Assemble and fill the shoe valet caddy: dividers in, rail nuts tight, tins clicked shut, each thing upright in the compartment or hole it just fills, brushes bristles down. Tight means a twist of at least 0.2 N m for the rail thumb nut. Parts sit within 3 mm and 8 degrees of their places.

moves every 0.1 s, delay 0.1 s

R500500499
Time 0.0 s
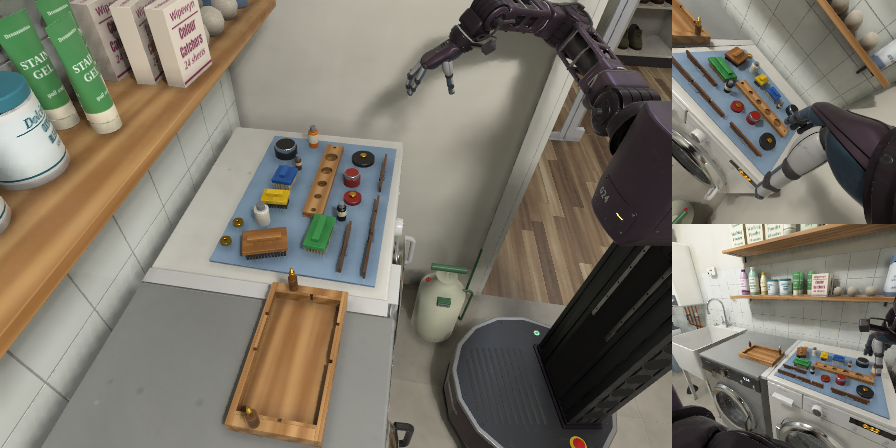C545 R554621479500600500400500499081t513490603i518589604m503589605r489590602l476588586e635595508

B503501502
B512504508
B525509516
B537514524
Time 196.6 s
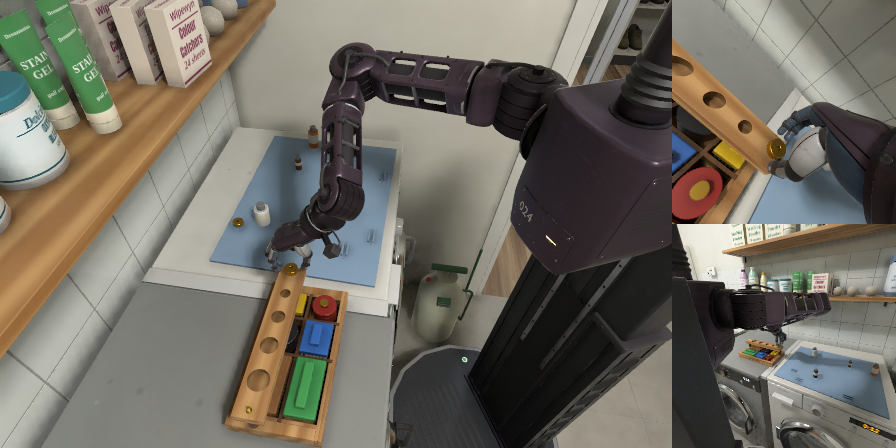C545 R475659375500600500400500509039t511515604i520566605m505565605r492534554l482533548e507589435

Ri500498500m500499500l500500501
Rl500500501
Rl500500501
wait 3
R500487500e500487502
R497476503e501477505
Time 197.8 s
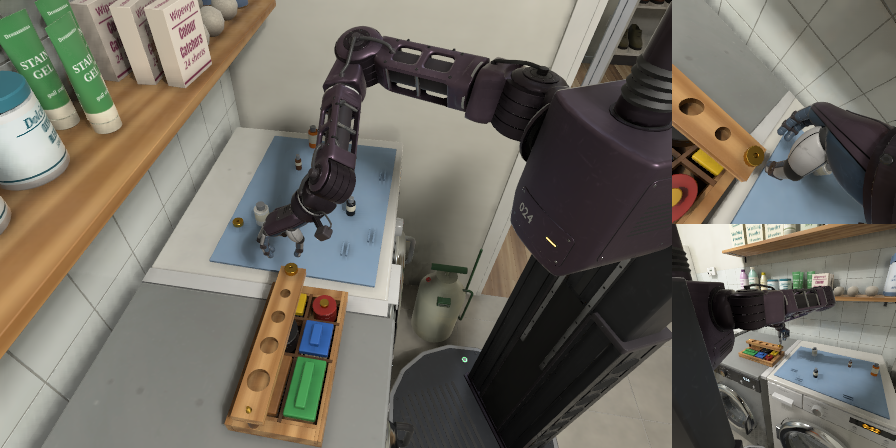C545 R470653382500600500400500507039t513514604i520565605m505565605r492534556l482533550e510583441

R469515540500495500500
R468514539500496500500
R469514540500496501500
R470514543500496501500
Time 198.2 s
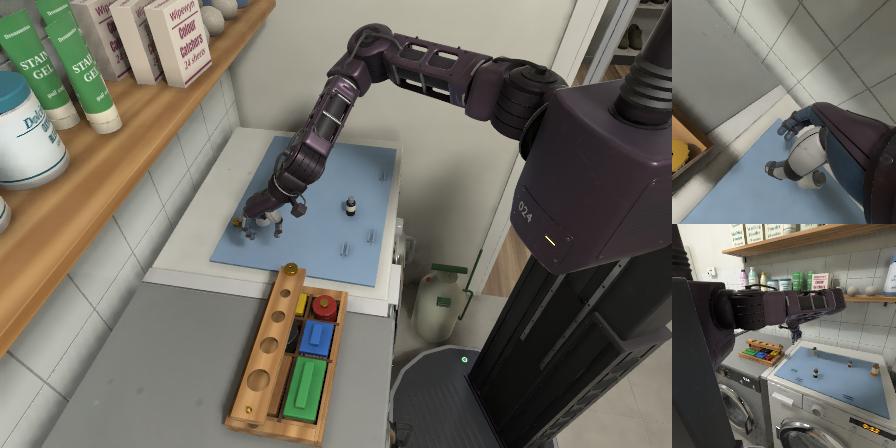C545 R457659399500600500400500500039t513514604i520565605m505565605r492534556l482533550e516585448

R470514544500495501500e502502502
R471514543500495500500e498502497
R472512539500496500500e494506493
R475511533501497501500e492513491
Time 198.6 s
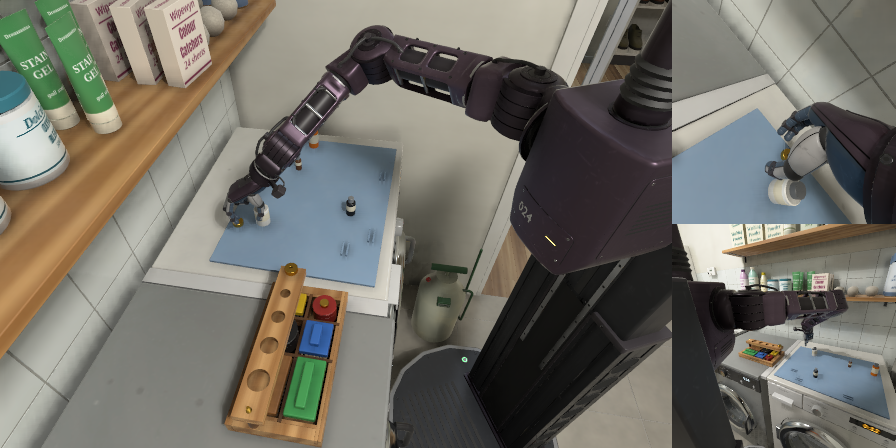C545 R445665417500600500400500493039t513514604i520565605m505565605r492534556l482533550e516587449

R481511523501498501500e494514491
R488511514501498501500e494512491
R495509506500499501500
R500506501
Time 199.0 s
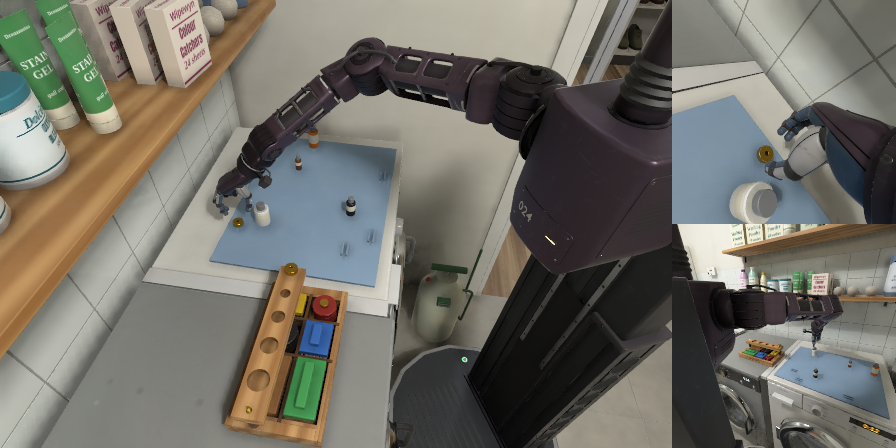C545 R436670428500600500401500490039t513514604i520565605m505565605r492534556l482533550e514591445

hold
hold
hold
R500509498
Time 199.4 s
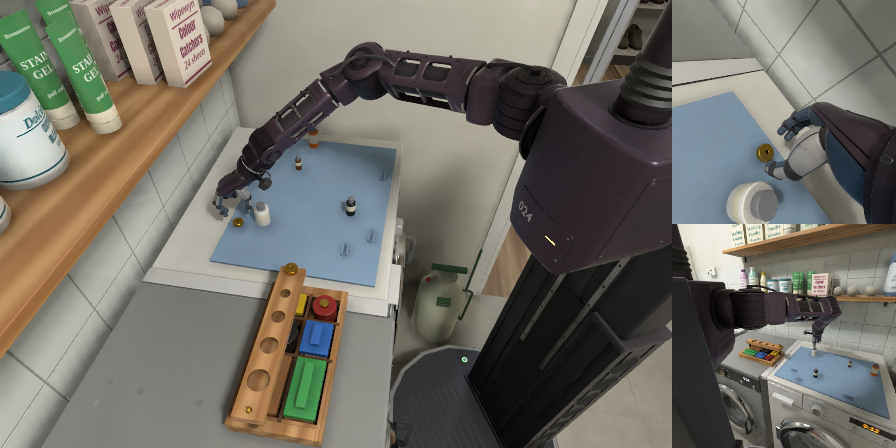C545 R436672429500600500401500490039t513514604i520565605m505565605r492534556l482533550e513593445

R499518498
R500520498
R501515498
R502508499
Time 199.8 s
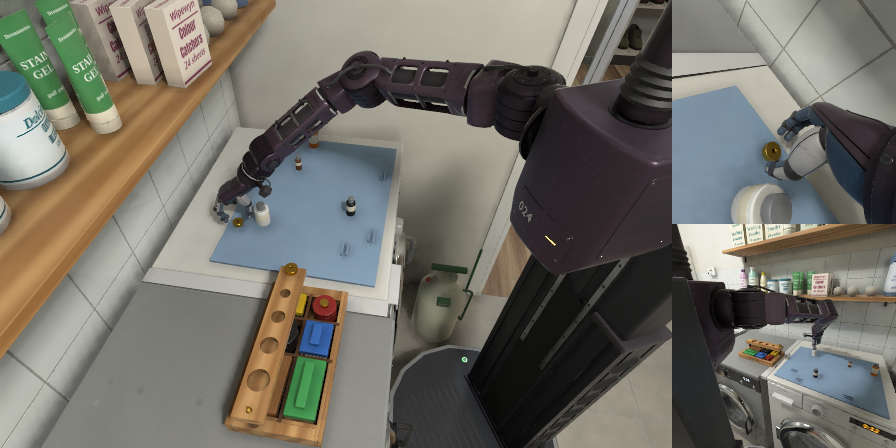C545 R435678428500600500401500490039t513514604i520565605m505565605r492534556l482533550e512596442

R502504499
hold
R501500499
hold
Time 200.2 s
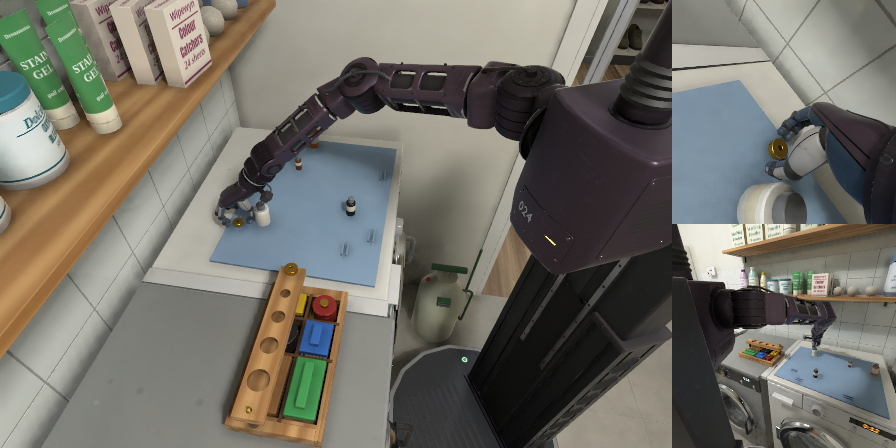C545 R435681428500600500401500490039t513514604i520565605m505565605r492534556l482533550e512598441

hold
hold
Rt501511500i498494501m498493501
hold
Ri498493500m498493500
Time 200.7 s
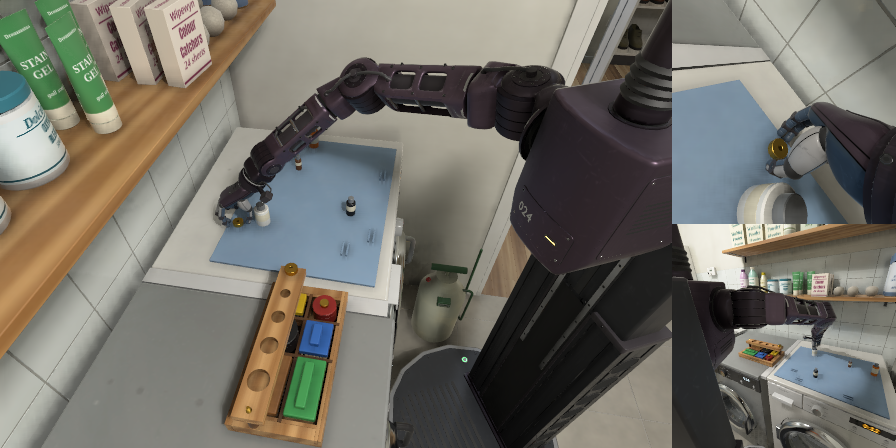C545 R435681428500600500401500490031t513519605i519562606m504561606r492534556l482533550e512598440

Rt500505500i499493499m500494499
Rt500502500i500494499
Rt500503500i500492499m500496500
Rt500506499i500490498m500494499
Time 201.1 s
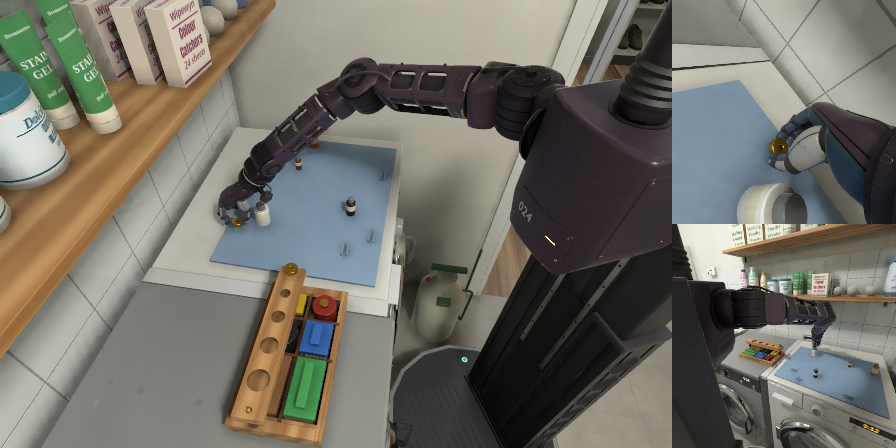C545 R435681428500600500401500490021t514523605i518557606m503556606r492534556l482533550e512598440

Rt500508498i500489497m500493498
Rt501511497i499489497m500493498
Rt501513497i499491497m500494498
Rt501516496i498493497m500496498
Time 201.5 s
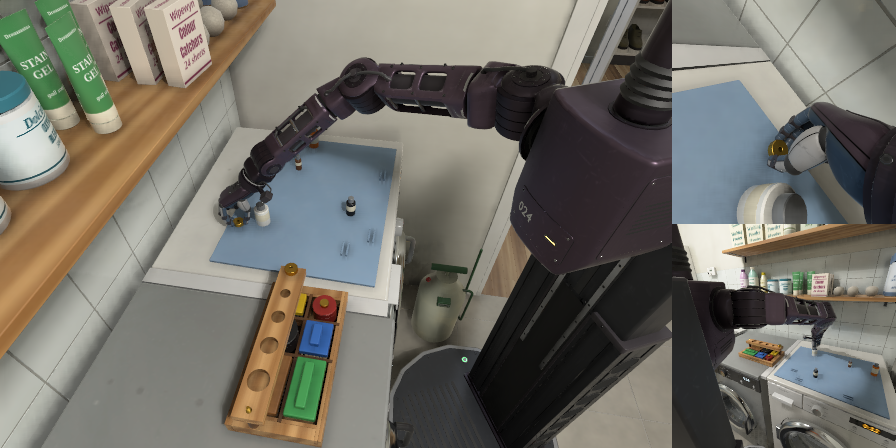C545 R435681428500600500401500490019t513521605i518552606m503552605r492534556l482533550e512598440

hold
R502497498
R502488495
R503478488500498500500
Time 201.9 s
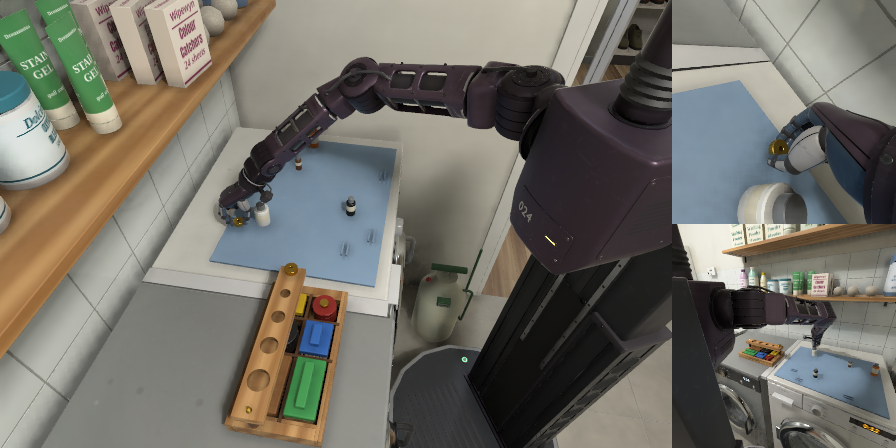C545 R435680428500600500401500490019t514522605i516554605m503553605r492534556l482533550e512598441

R507478471500494500500
R512483454500491500500e499486501
R515487444501490500500e494490495
R516488442500490500500
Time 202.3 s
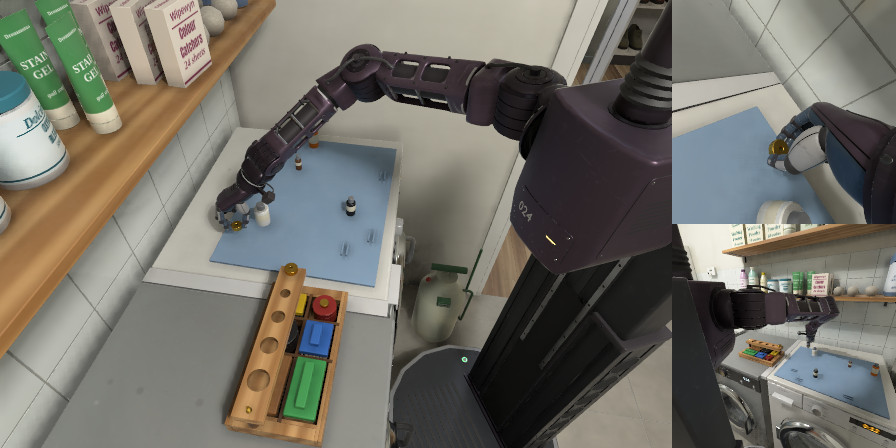C545 R438673415499600500402499481018t514522605i516554605m503553605r492534556l482533550e512593442

R515487443500490500500
R515486444500489500500
R515486445500489500500
R516487446500489499500e489493483
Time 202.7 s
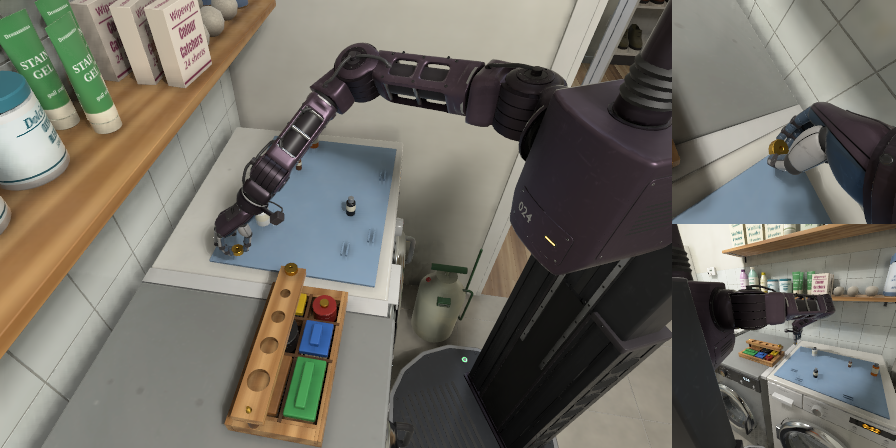C545 R444668392499600501406499467018t514522605i516554605m503553605r492534556l482533550e509591439

R514488446500490499500e487492478
R513488446500490500500
R514488445499489500500
R516487445499489500500
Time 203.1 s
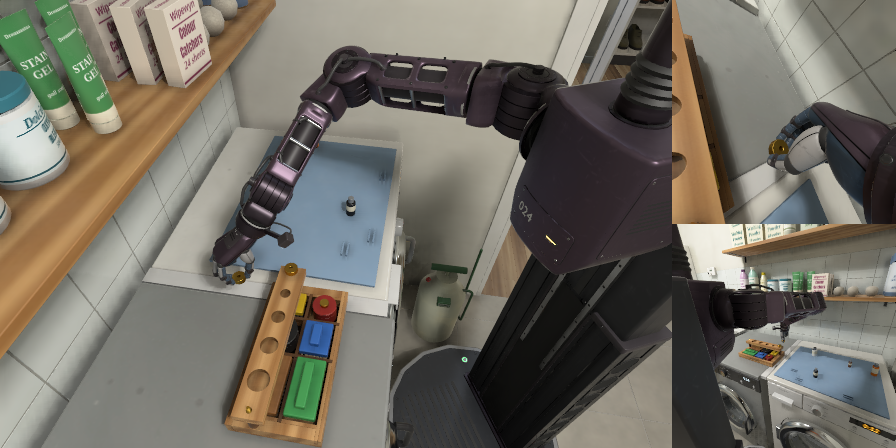C545 R449663369500600501412500453018t514522605i516554605m503553605r492534556l482533550e504589431

R518487445500489500500e488493470
R519487444500489500500
R517488444500490500500
R515488445500490500500
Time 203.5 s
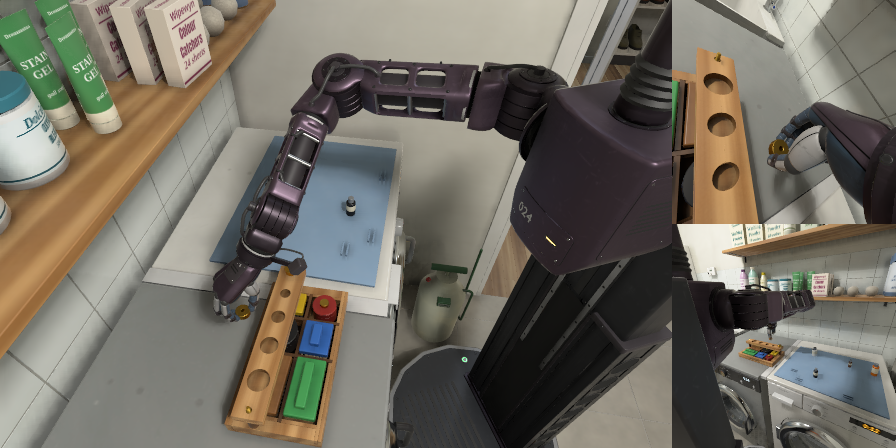C545 R455658347500600500420500440018t514522605i516554605m503553605r492534556l482533550e499587418

R513489444500490500500
R513488443500489500500e495493456
R513488444500490500500
R512489448499490500500
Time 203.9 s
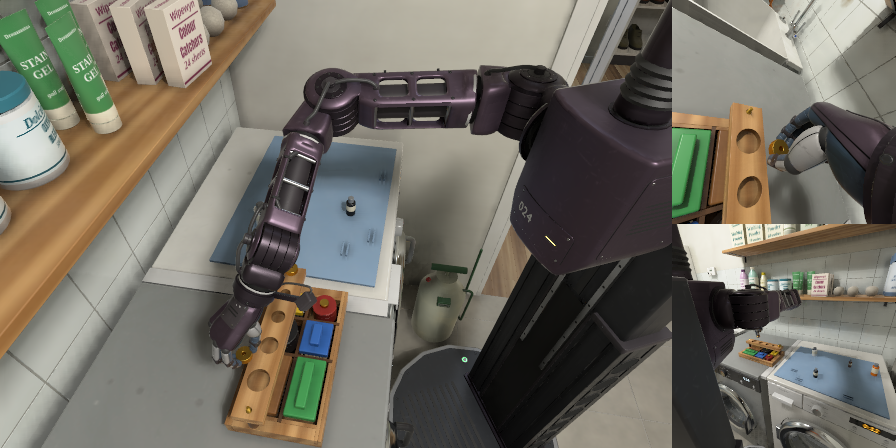C545 R460653324500600501430501429018t514522605i516554605m503553605r492534556l482533550e496585402

R509495460499493500500
R506501474500495500500
R503505487
R502505495
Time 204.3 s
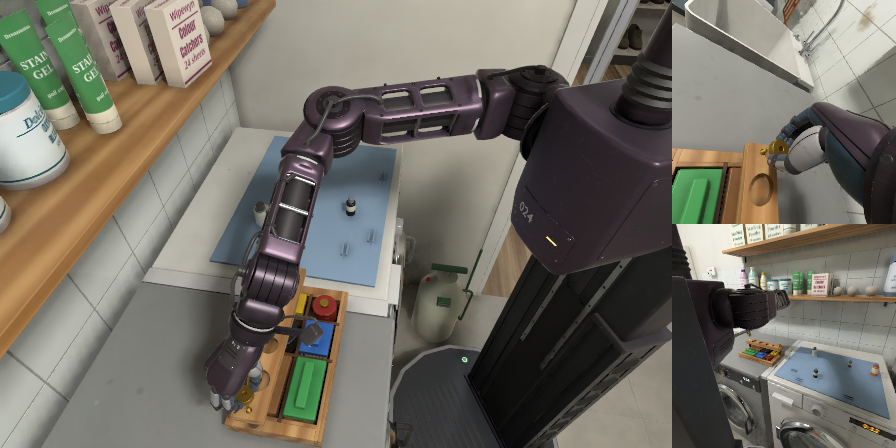C545 R463652309501600501437501422018t514522605i516554605m503553605r492534556l482533550e496586388

R501502499499500501500
hold
hold
R501500499
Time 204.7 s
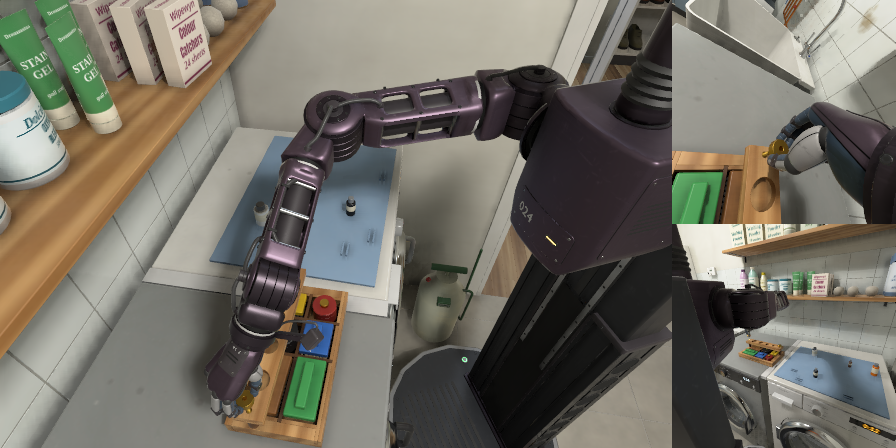C545 R463653308500600500437500422018t514522605i516554605m503553605r492534556l482533550e496587387

hold
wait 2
R501503500502500500500
R501508499
R502510499502500500500
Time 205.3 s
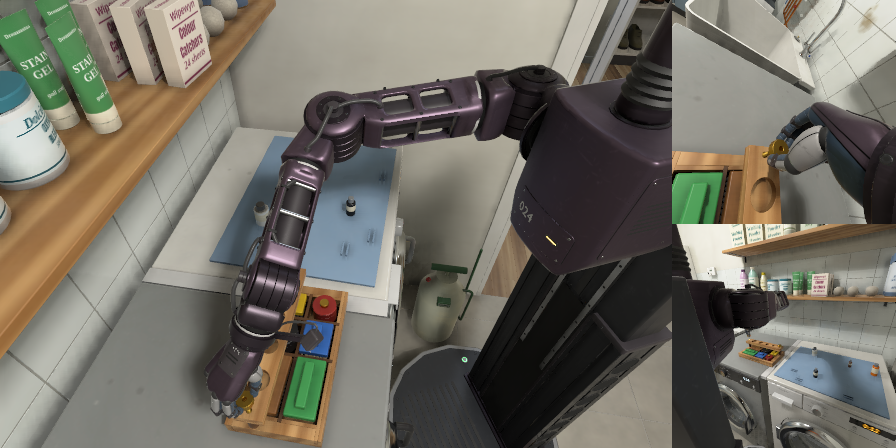C545 R463654308500600501437500422018t514522605i516554605m503553605r492534556l482533550e497587386

R502508498
R501504498501501500500
R500502498
hold
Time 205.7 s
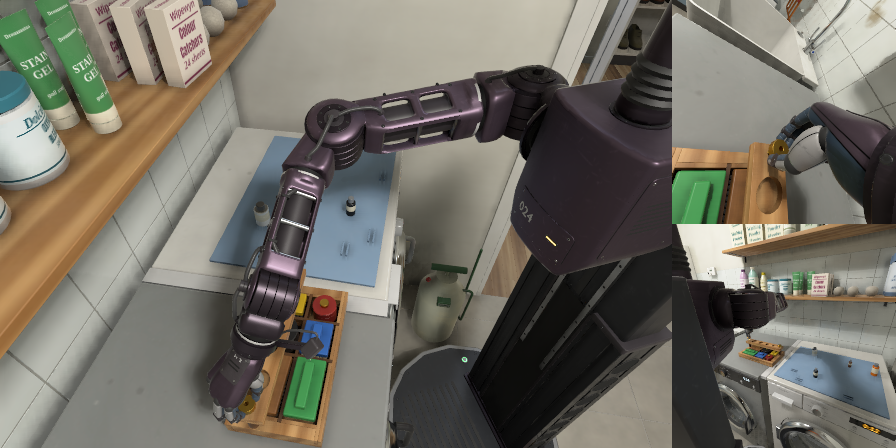C545 R463657308500600502437502422018t514522605i516554605m503553605r492534556l482533550e497589384

R502500498
R503500499
R504500500
R502500501
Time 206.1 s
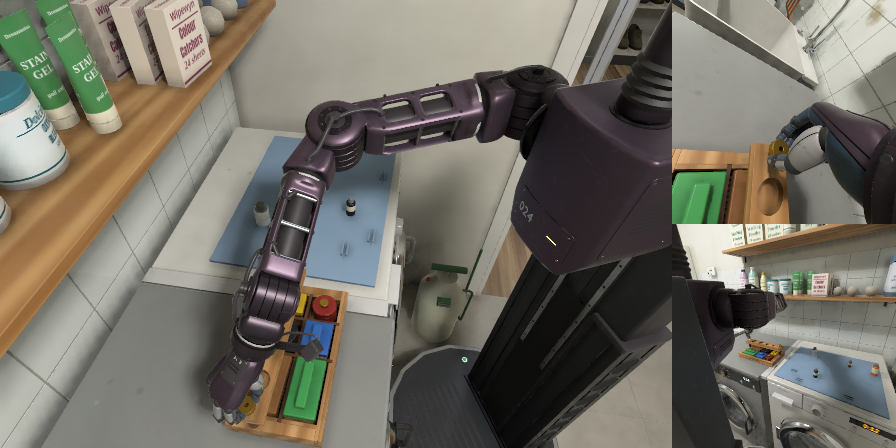C545 R463658308500600503437502423018t514522605i516553605m503553605r492534556l482533550e497590384

R501500502
R500500501
R500500500
R501501499e500498497
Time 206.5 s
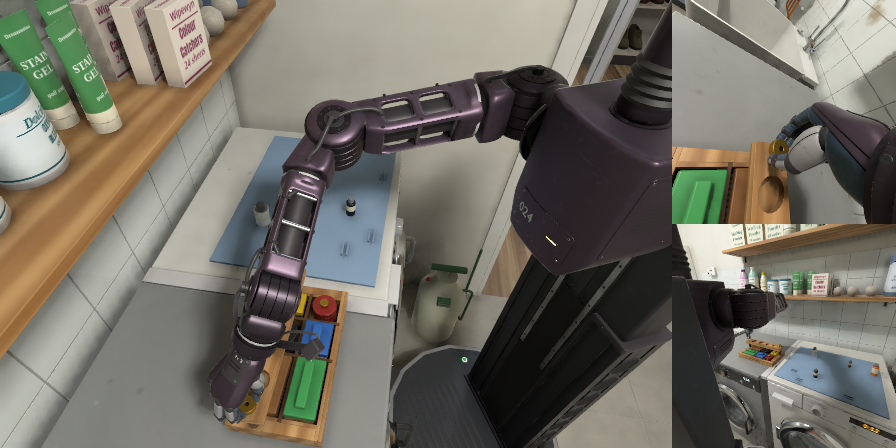C545 R463658308500600503437502423018t514523605i516554605m503553605r492534556l482533550e497590384

R502502499
hold
R502500499
hold
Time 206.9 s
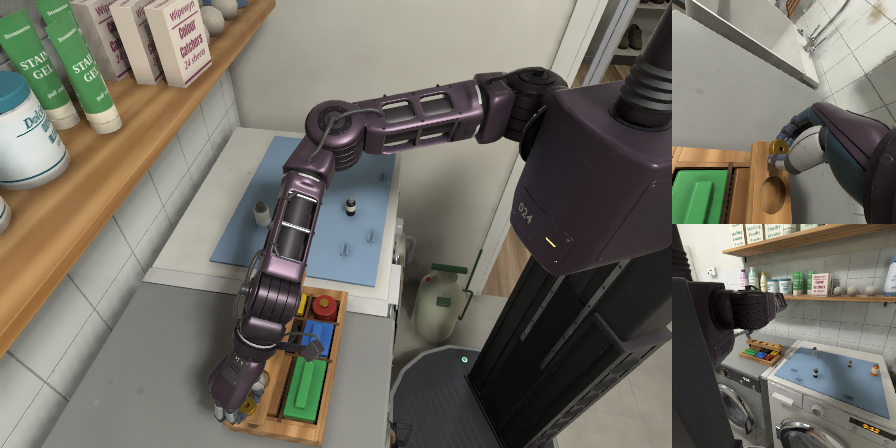C545 R463659308500600503437502423018t514523605i516554605m503553605r492534556l482533550e497589384

hold
hold
R501500499500499500500
R501501499
R501502500
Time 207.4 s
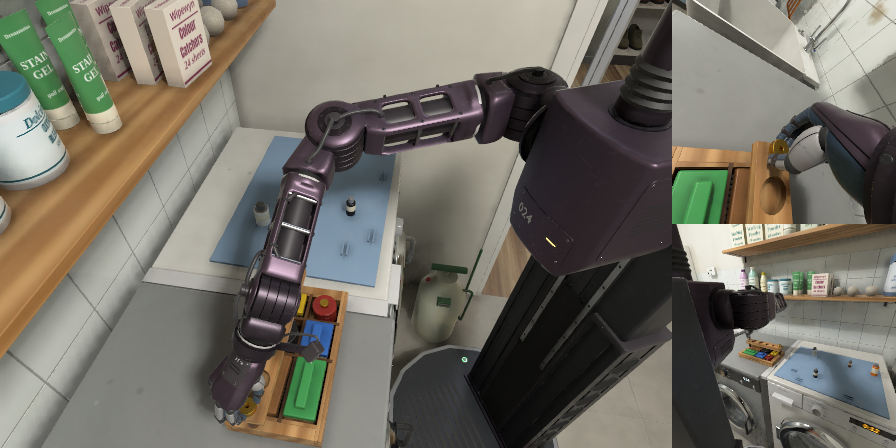C545 R463659308500600503437502422018t514523605i516554605m503553605r492534556l482533550e497590384

R501501500500501500500
R501501500500508500500
R501501499500517500500
R501501499500534500500
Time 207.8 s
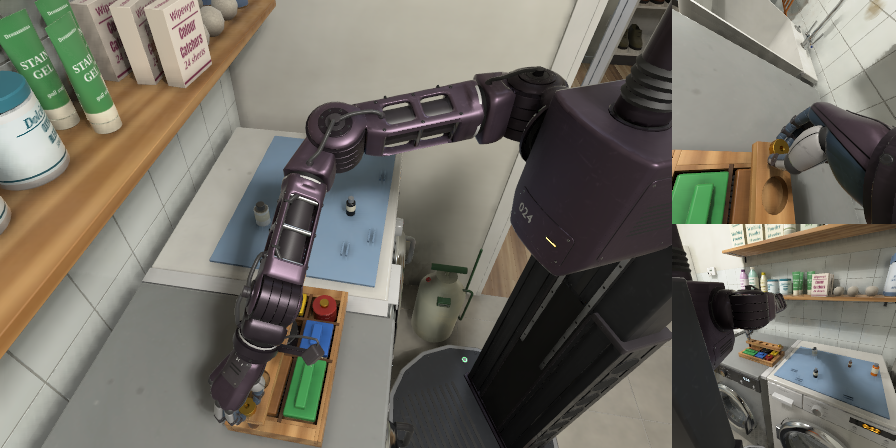C545 R463660308501600503432502427018t514523605i516554605m503553605r492534556l482533550e497590383

R501501500501549501500e506503473
R501501500501556502500
R501501500501554502500t499503499i502499500m501500500
R502501500501535502500t499504499
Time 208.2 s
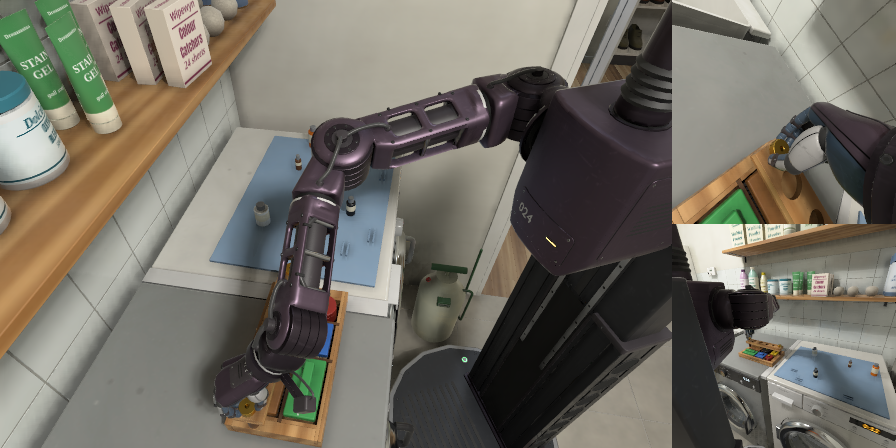C545 R463660308501600502401502485018t513523605i517554605m503554605r492534556l482533550e499591374

Rt499507498i503498500m502499499
Rt501509498i502496500m502496499
R502500500500501500500t501510498i500495500m501494498
R501500500t502512497i498494499m499492498
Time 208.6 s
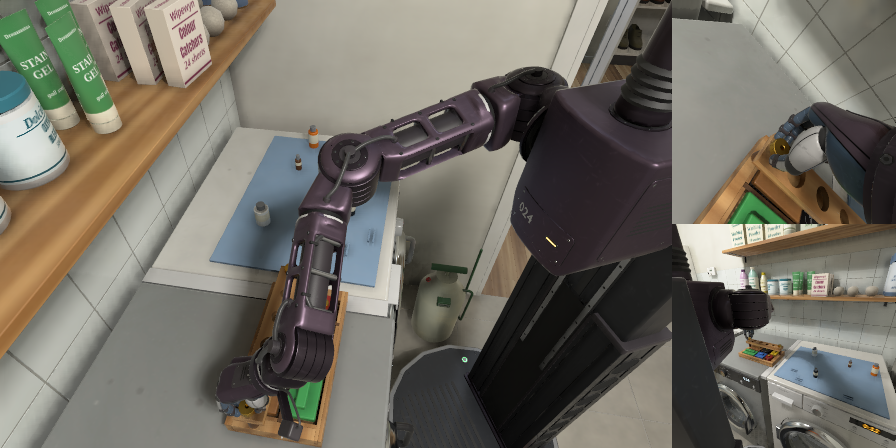C545 R463660308501600503400501506019t512524605i520554606m505556606r492534556l482533550e502593368

R501501500t501509498i498495499m499493498
Rt500503499i500499499m500498499
R501500500500501500500t500499500i501501500m501502500
R495499497499499501500t500497500i501504500m501504500
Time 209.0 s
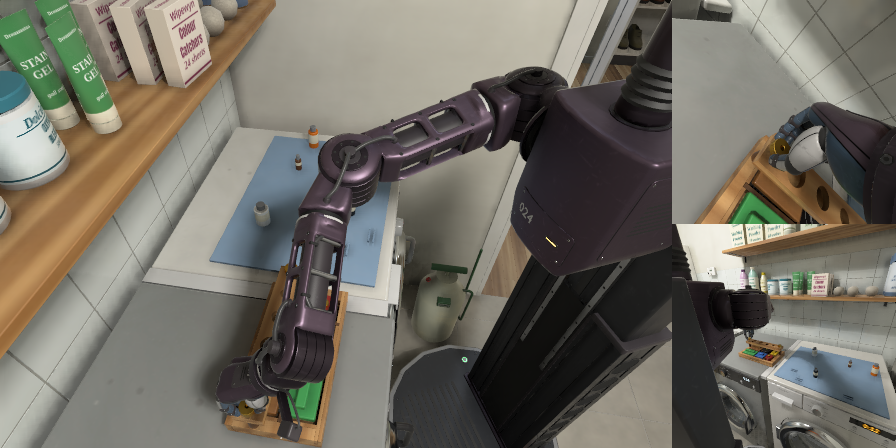C545 R463660308501600503400501507020t512523605i520554606m504556606r492534556l482533550e502593367

R489497493498496501500t500495500i500505500m501506500
R487497493498495501500t501491500i500511500m500508500
R488498495499495501500t502494499i500508499e501506498
R489499497499496501500m500503500e501507500
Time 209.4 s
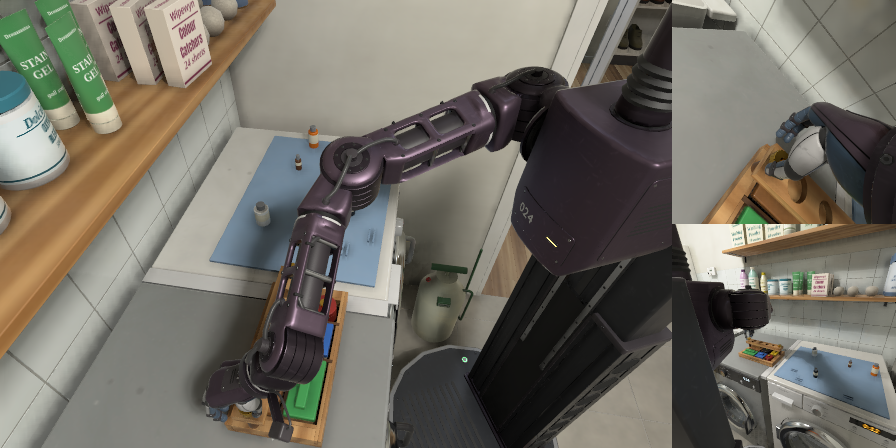C545 R460659306500600501400500503036t511512605i520560606m505562606r492534556l482533550e502594366

R490500499500496500500t501503499e501507501
R491499501500496500500t500506499e500505503
R492499504500496500500t499509499i500499500e498504505
R494500508500496501500t497510499e496502509
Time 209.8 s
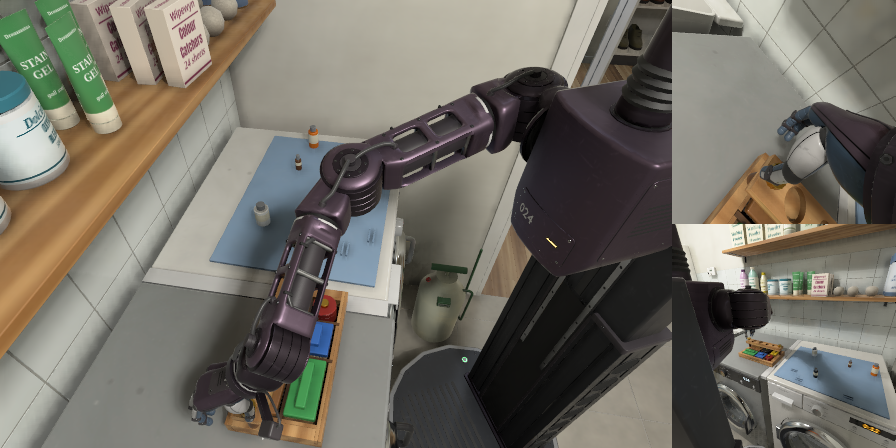C545 R456659305500600500400500497047t516506604i520565605m505565606r492534556l482533550e503597367

R496500511500496501500t495510499
R499500512500496500500t492509500
R501500512500496500500t491508500
R504500512500495500500t488503501
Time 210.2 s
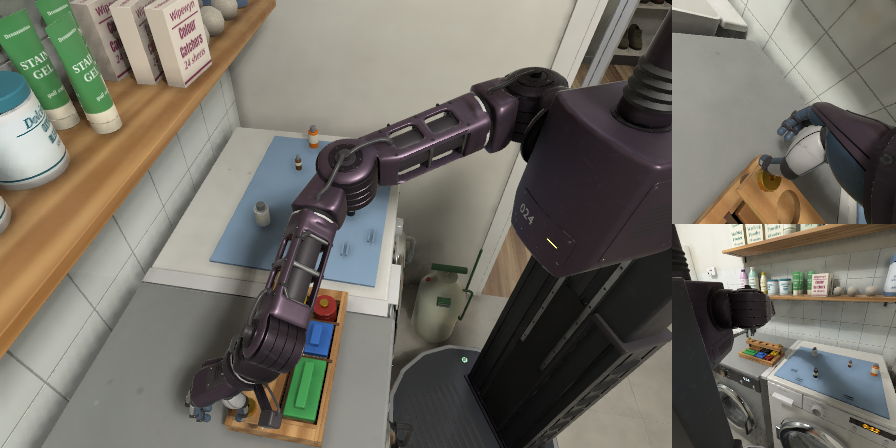C545 R454659307500600500400500491034t523518603i520564605m505565606r492534556l482533550e502597370

R509501509500495500500t486497501
R512502505501495500500t486492501
R513502500501495500500t489489501
R512501495500495500500t494487501
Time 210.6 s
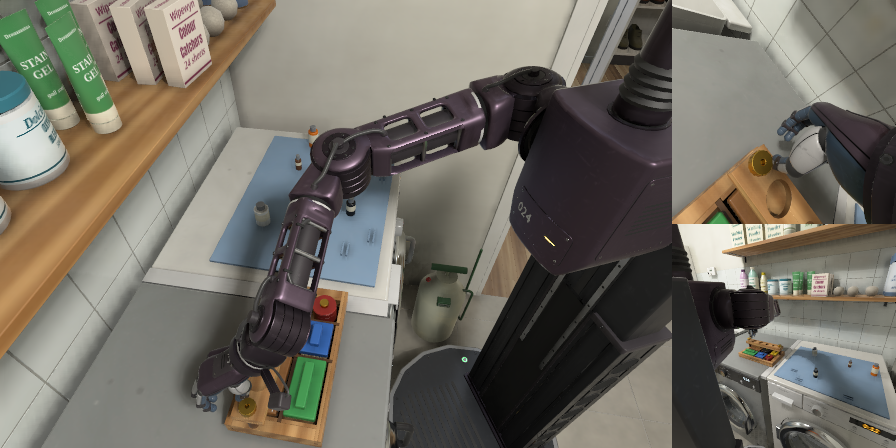C545 R457659310499600500401499485030t507522603i520564605m505565606r492534556l482533550e500596376

R509499492500496500500t499491501
R507499491500496500500t503493501
R506499491500496500500t505496500
R503500491500496500500t506499500
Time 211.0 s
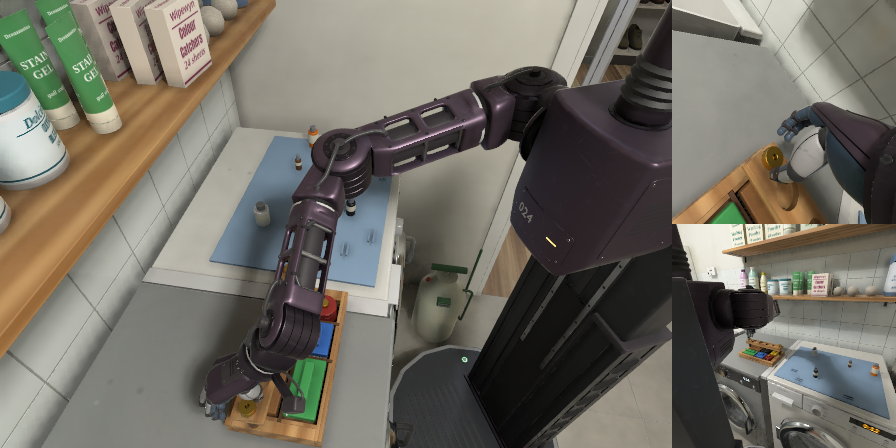C545 R460659307499600500402499479043t504510604i520564605m505565606r492534556l482533550e500597376

R499499491500496500500t507502500
R496499492500496500500t506503500
R494499492500496500500t505505500
R492499494500496500500t504508500
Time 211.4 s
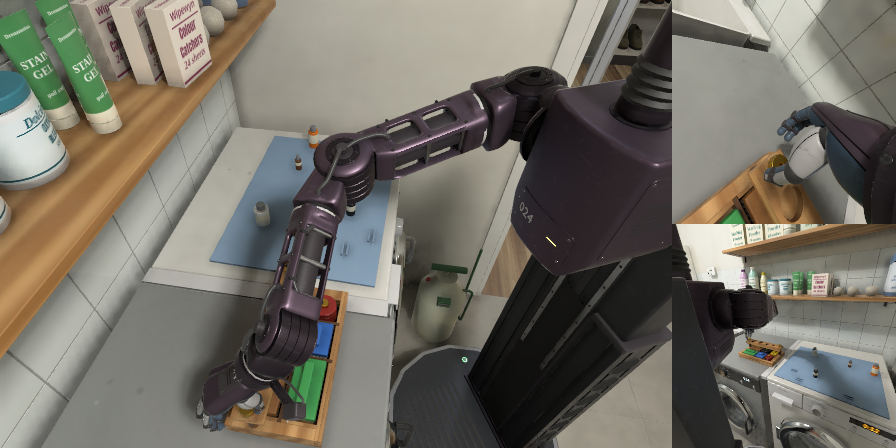C545 R459659304500600500403500474046t510506604i520564605m505565606r492534556l482533550e501597373

R491500497500496500500t502509500
R491500501500496500500t500510500
R492500505500496501500t498510500
R494500507500496501500
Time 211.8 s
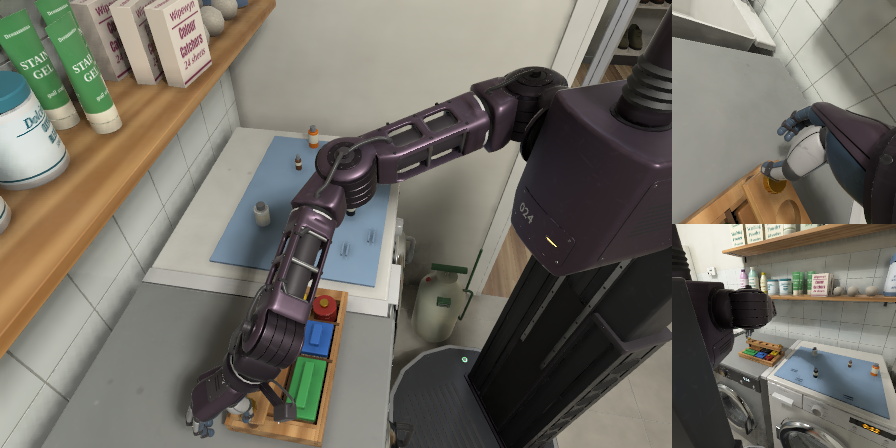C545 R456659303500600500405500468042t517511604i520564605m505565606r492534556l482533550e501598371

R496500510500496500500t494506500
R499501511500496500500t493502500
R502501511500495500500t492498500
R506501509500495500500t493494500
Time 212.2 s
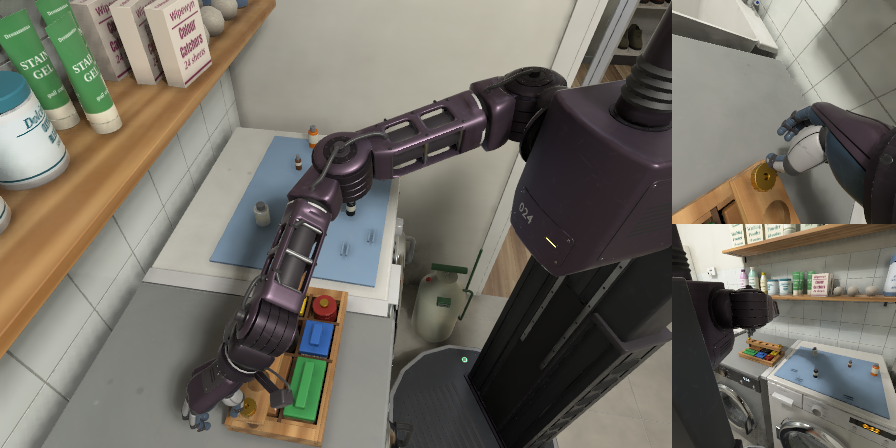C545 R454659306500600500407500463029t516523604i520564605m505565606r492534556l482533550e500597375

R509501507500496500500t494491500
R512500504500496500500t496489501
R513500500500496500500t499487501e498496506
R512500496500496500500t502488501
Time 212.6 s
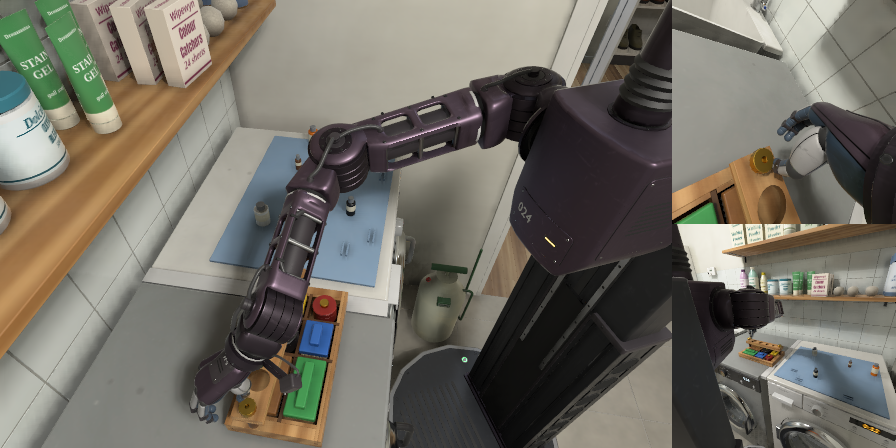C545 R457660309500600500410500457033t507519604i520564605m505565606r492534556l482533550e499597380

R511500493500496500500t504490500
R509499491500495500500t506494500
R507499490500495500500t506498500
R503499490500496500500t505502501
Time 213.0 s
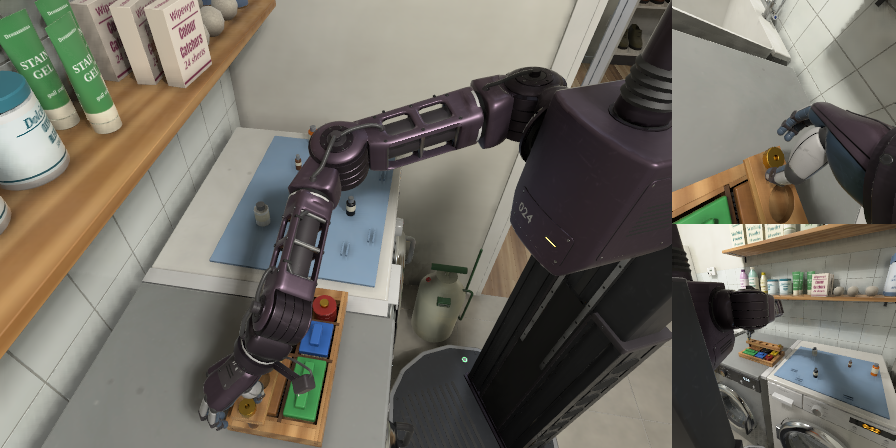C545 R460659306499600500413499451046t510507604i520564605m505565606r492534556l482533550e499596380

R500499490500496500500t503504501
R498499491500496500500t500506500
R496499492500496500500t500509500
R493499496500496500500t499508499
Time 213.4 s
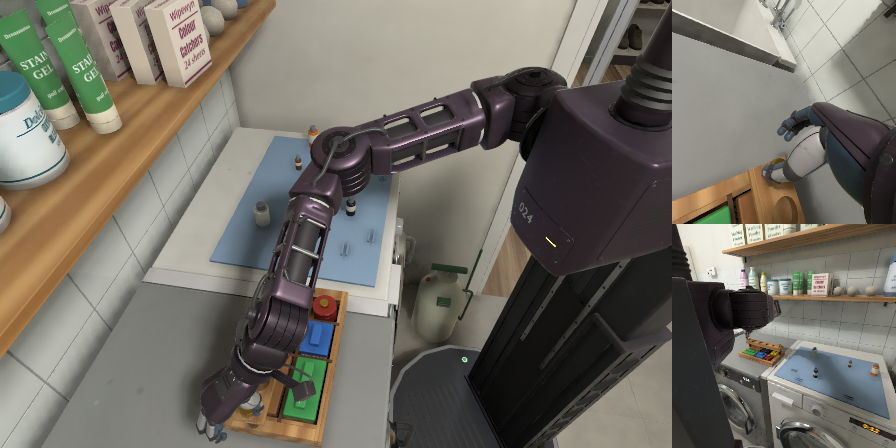C545 R460659302500600500416500446043t514509605i520564605m505565606r492534556l482533550e499597377

R491499499500496501500t498508499
R491500502500496501500t496508499
R492500504500496500500t494507500
R493501507500496500500t493504500
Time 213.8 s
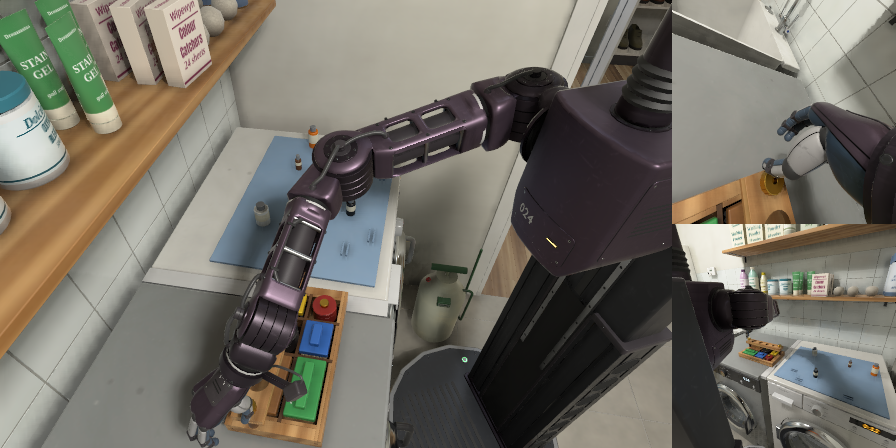C545 R457659301499600500419499441036t517516604i520564605m505565606r492534556l482533550e500597375

R496500509501496500500t493500500
R501500509500496500500t495497500
R504500509500496500500t496495500
R506500508500496500500t497492501
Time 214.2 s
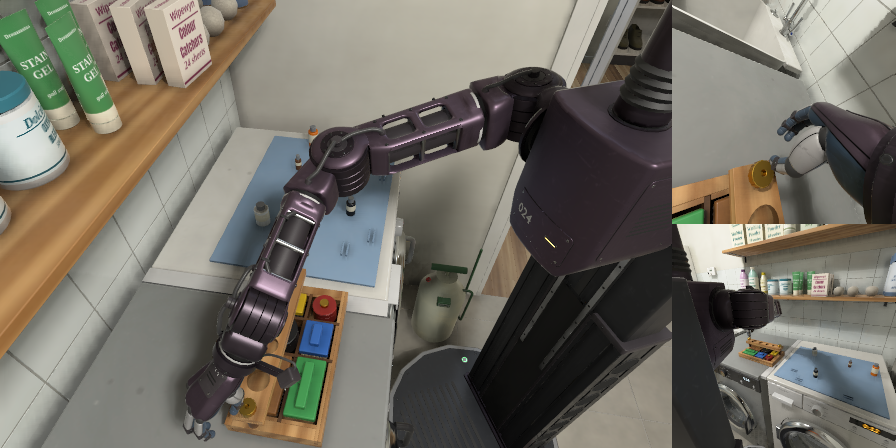C545 R455659304500600500422500437030t511522603i520564605m505565606r492534556l482533550e499597378

R509500507500496500500t499490501
R511500504500496500500t501488501
R512500502500496500500t503488501
R512500498500496500500t505490501
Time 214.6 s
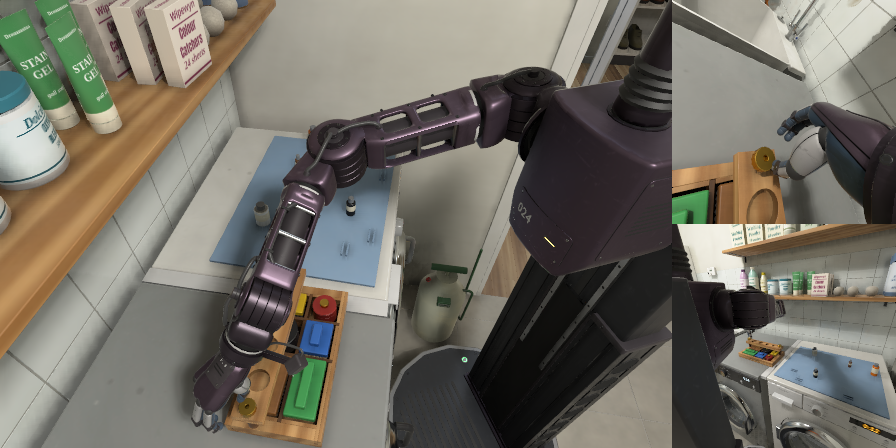C545 R457659307500600500426499433034t507519603i520564605m505565606r492534556l482533550e498597383

R511500495500496500500t506493501
R507500495t506498501
hold
Rt502504500
